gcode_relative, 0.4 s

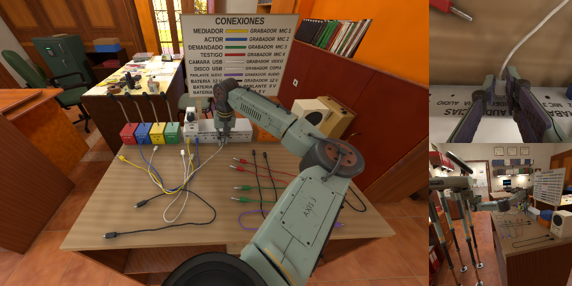R 783 -38 49, 11 0 -99, -6 100 0, 16. Base. Head 0 41. Camera 240 0 504, 75 0 -66, 0 -100 0

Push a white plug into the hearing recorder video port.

G91 G1 X2.6 Y0.6 Z0.2 A0.0 B0.0 C0.0 S10.1
